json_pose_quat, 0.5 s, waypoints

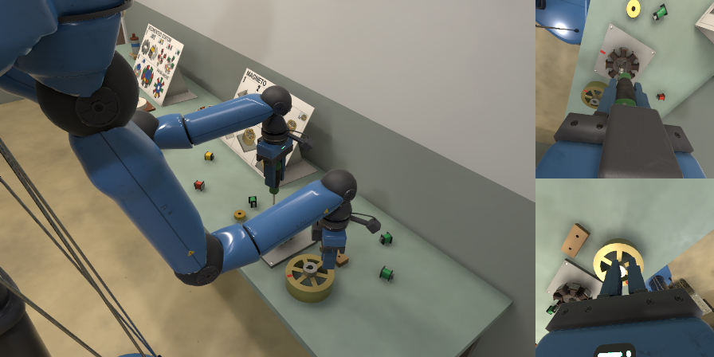R 473 -363 112, 0 0 -100, -79 -62 0, 16. L 548 -136 208, 1 0 -100, 100 5 1, 30. Base. Camera -134 -668 836, 63 51 -59, 64 -77 1
{"right": {"position": [0.473, -0.363, 0.112], "rotation": [0.001, -0.899, 0.438, 0.002], "gripper": 0.016}, "left": {"position": [0.548, -0.136, 0.208], "rotation": [0.002, 0.690, 0.723, 0.002], "gripper": 0.030}, "base": [0.000, 0.000, 0.000]}

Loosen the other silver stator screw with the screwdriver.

{"left": {"position": [0.547, -0.135, 0.226], "rotation": [0.002, 0.932, 0.362, 0.001], "gripper": 0.000}}
